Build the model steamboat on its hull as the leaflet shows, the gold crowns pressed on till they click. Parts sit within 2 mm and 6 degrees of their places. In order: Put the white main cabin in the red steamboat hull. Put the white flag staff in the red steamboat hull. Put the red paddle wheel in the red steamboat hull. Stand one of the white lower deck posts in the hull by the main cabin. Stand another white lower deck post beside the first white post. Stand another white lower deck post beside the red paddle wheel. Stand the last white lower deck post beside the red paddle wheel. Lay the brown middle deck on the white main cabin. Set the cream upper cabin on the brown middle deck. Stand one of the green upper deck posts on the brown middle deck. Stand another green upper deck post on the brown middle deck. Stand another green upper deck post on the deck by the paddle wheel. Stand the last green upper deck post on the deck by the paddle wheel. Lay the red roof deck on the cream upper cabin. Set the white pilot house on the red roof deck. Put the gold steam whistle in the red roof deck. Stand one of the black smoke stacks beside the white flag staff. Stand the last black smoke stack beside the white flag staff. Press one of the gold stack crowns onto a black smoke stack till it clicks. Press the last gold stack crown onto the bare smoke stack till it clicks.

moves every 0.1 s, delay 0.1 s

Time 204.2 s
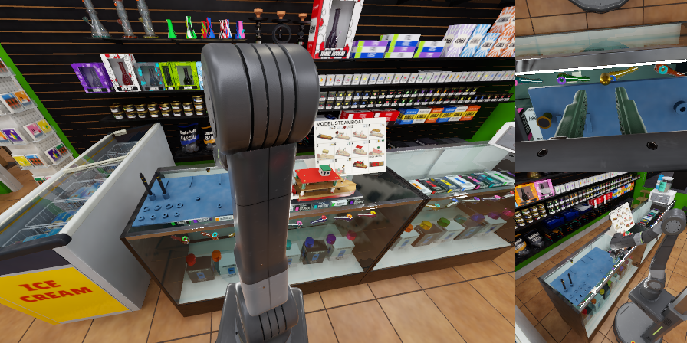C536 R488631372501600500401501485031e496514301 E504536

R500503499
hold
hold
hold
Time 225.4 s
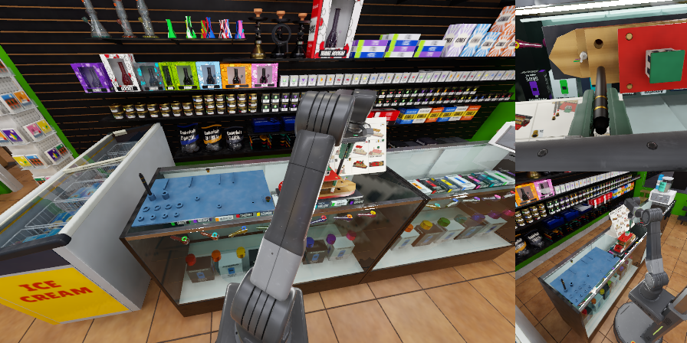C536 R591600413500600501401500485013e532533342 E504536

R498506502500500500509
R499505500
R499505499500500500509
R499506499
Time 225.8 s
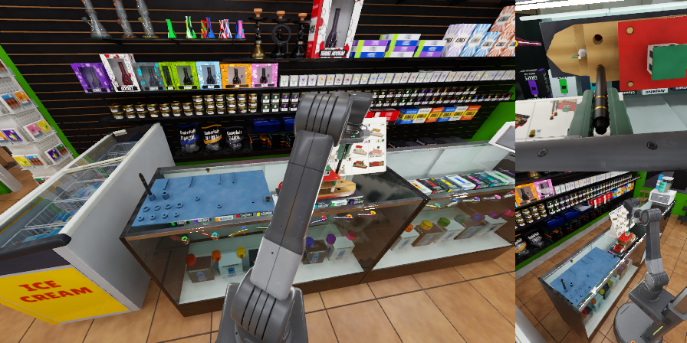C536 R590603414500600500401500485013e532534343 E504536

R499509499
R499513499
R499516498
R499514499
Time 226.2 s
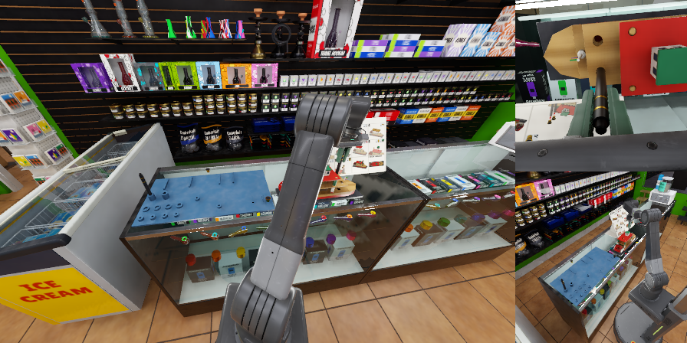C536 R591607414500600500401500485013e532534343 E504536

R499511499
R499508499
R498507499
R498507499
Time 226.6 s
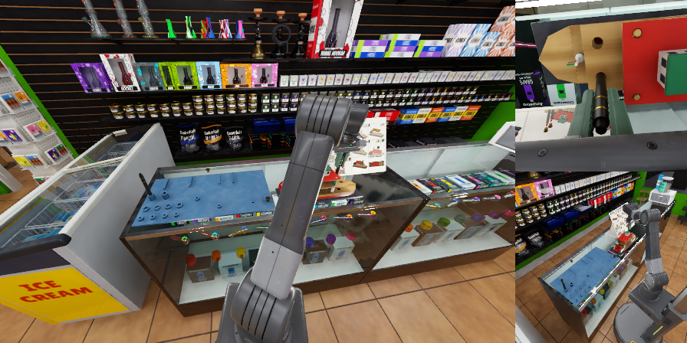C536 R591613414500600500401500485013e533535344 E504536

R499507499
R499506499
R499505499
hold
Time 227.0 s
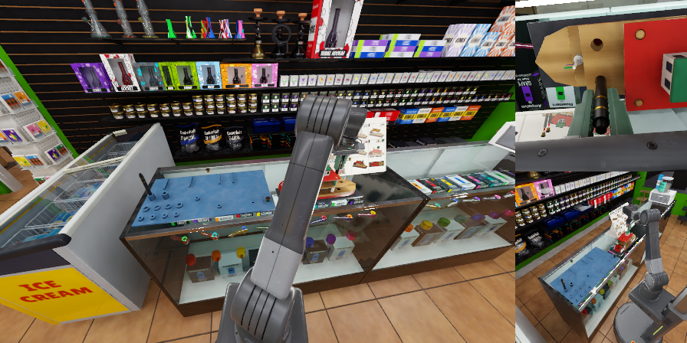C536 R591616414500600500401500485013e533535345 E504536

hold
hold
R499499499500500500514
R499499499500500500507
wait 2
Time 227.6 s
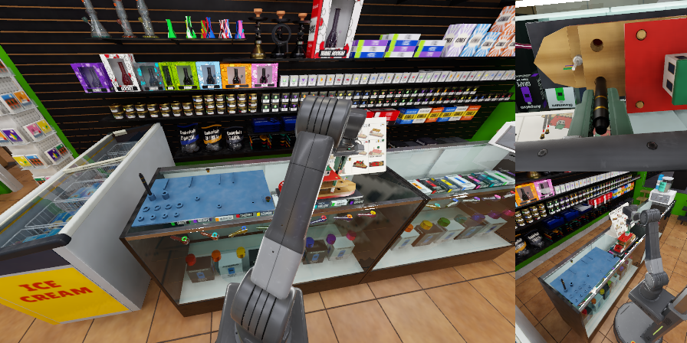C536 R591617414500600500401500485013e533536345 E504536

hold
R499499499500500499497
hold
hold
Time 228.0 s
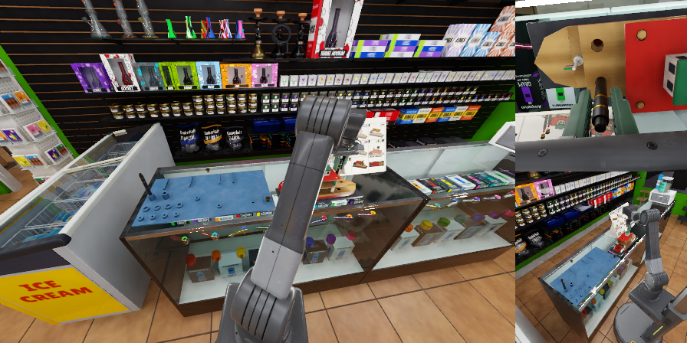C536 R591617414501600500401501485021e533535345 E504536

R499499499500500500497
hold
hold
R499499499500500500496
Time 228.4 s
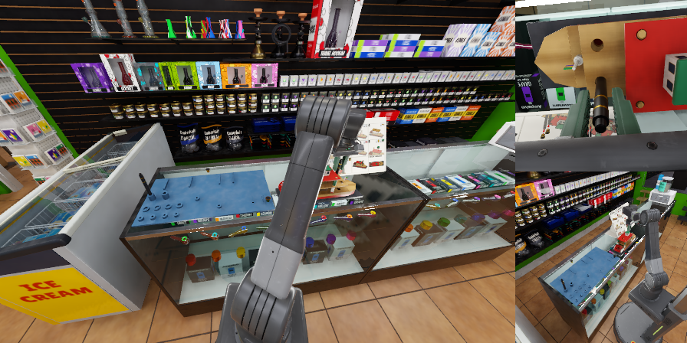C536 R591617414501600500401501485022e533535345 E504536

hold
hold
R499489499
R498478499
R498472498
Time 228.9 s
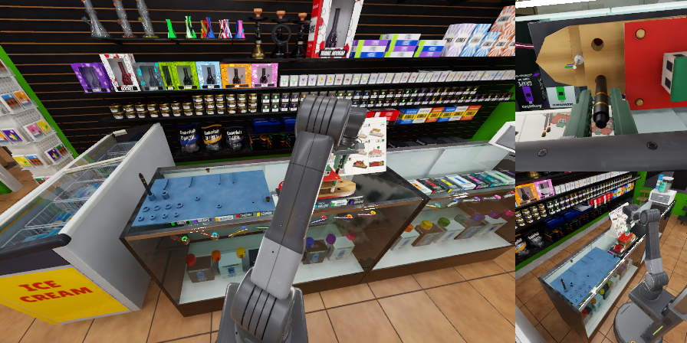C536 R591614414501600500401501485019e533535345 E504536

R498472499500500500504
R497474499
R492477498
R480484497500500500497
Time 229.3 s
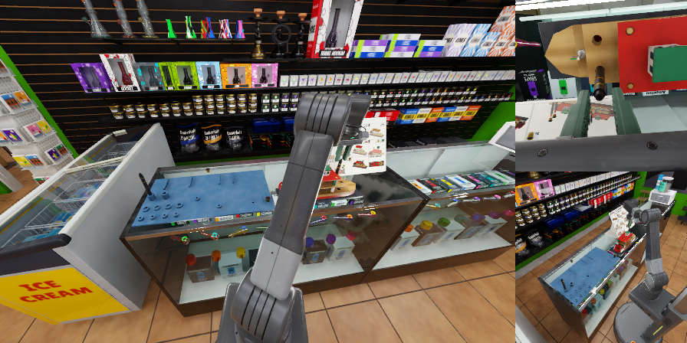C536 R590603414501600500401501485023e532534343 E504536

R467490496500500500505
R455495495
R448497494
R444498493
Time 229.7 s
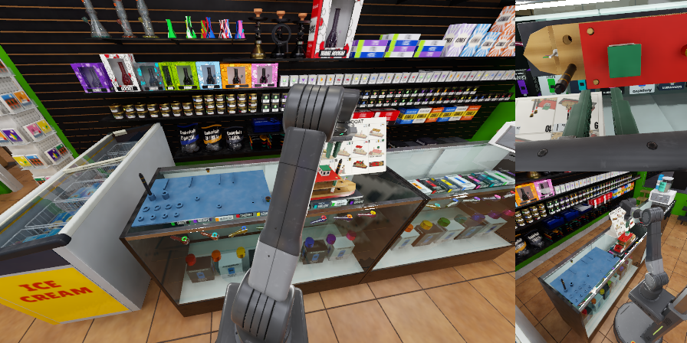C536 R575600413501600500401501485020e524529338 E504536

R443499493
R443499493
R443499494
R444499494
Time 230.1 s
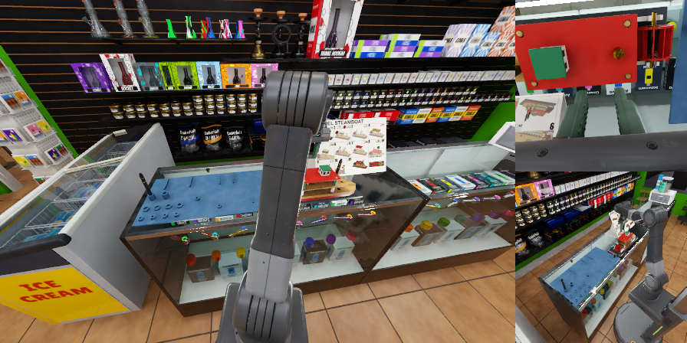C536 R551600410501600500401501485028e513522329 E504536

R444499494
R444498493
R444498493
R444499493
